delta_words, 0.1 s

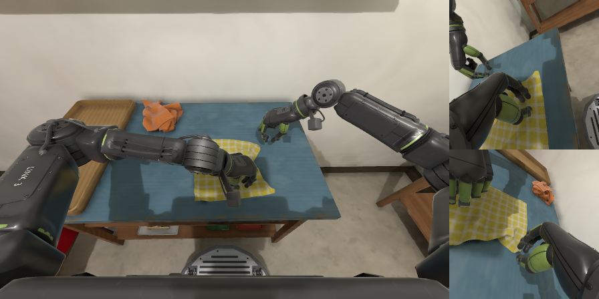R 163 441 399, 0 100 -1, -94 0 35, 9, tips 16 36 123, 24 60 125, 6 59 125, -10 40 66, -21 39 59. L 51 469 234, -1 100 0, -88 -1 -47, 13, tips 15 -33 124, 24 -61 126, 7 -61 125, -10 -40 66, -21 -39 59. Base. Head 0 51. Camera 1292, 0 78 62, 100 0 0

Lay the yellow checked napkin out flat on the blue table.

R left 11 down 11 away 10 tipaway 0 close 3t500503499i500498499m500498499r500501499l500500500 L right 34 up 1 cw 2t500500500i500500500m500500500r500500500l500500500 B500500500 E500499
